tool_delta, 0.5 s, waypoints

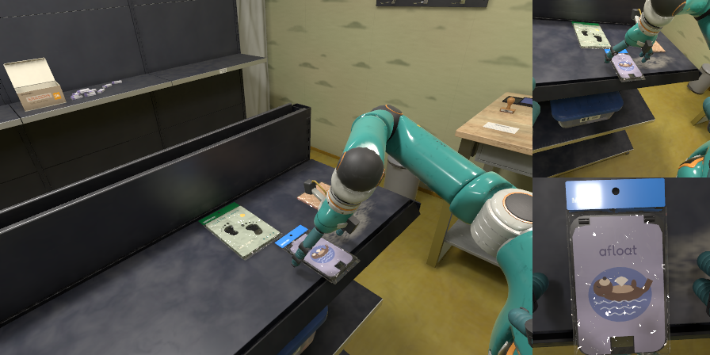R 86 485 522, -22 93 29, 73 -4 69, 117, tips 0 -68 146, 12 67 147, -12 66 147. L 147 286 154, -24 35 91, 92 -20 32, 126, tips 0 75 145, 12 -74 147, -12 -74 147. Camera 1517, -3 52 85, 100 5 0

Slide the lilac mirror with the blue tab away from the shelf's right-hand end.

R496500507500500501466t500515500i500479500m500479500
